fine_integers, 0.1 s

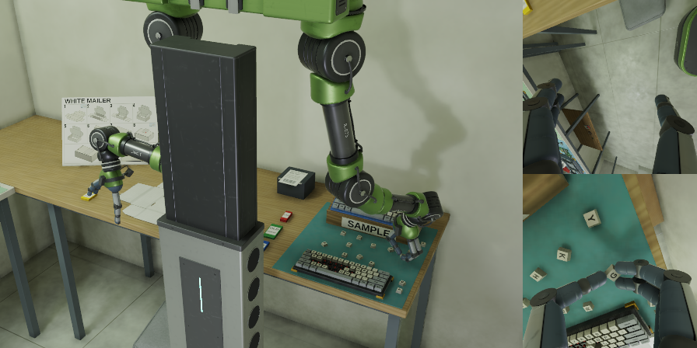R 434 -372 826, 0 0 -100, -41 -91 0, 9, tips 0 -12 128, 12 15 130, -12 13 130. L 47 523 977, -4 36 -93, -27 -90 -33, 126, tips 0 75 145, 12 -74 147, -12 -74 147. Base. Camera -1126 -686 1933, 78 42 -47, 47 -88 0
43358,-37249,82599,30693,-6506,-65,940,0,-1248,12825,1151,1457,13026,-1152,1348,13030,4703,52323,97685,-27564,3757,1222,12610,0,7518,14543,1152,-7409,14653,-1151,-7409,14653,0,0,0

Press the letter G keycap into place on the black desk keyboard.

39288,-32354,84237,30128,-8056,-17,537,0,-1103,12762,1152,1242,12907,-1151,1129,12906,4654,52353,97668,-27575,3758,1223,12610,0,7520,14542,1151,-7410,14652,-1152,-7410,14652,12,1,0
